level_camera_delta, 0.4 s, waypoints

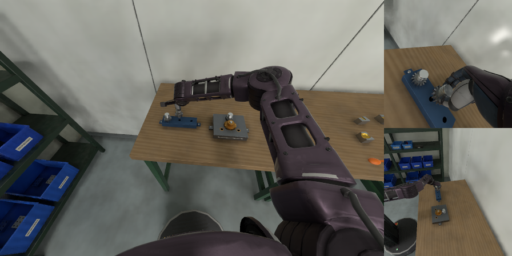R -67 452 477, 0 100 0, -22 0 97, 18, tips 13 24 104, 20 56 105, 5 54 104, -8 36 47, -18 35 43. Base. Head -8 51. Camera 550, 0 78 63, 100 0 0

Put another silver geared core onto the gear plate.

R530473494499503500486t503525490i498485495m500490496r500500500l500500500 B500500500
